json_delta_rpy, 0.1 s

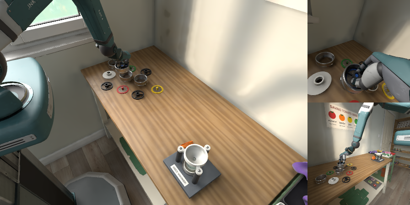R 475 422 115, -11 31 -95, 94 33 0, 8, tips 15 31 124, 15 63 125, 7 45 63. Camera 259 -436 718, 30 62 -72, 90 -43 0

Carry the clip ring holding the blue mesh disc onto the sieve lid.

{"arm": {"position": {"x": -8.7, "y": 12.3, "z": -1.4}, "rotation": {"roll": 0.0, "pitch": 0.0, "yaw": 1.0}, "grip": 0.00}}
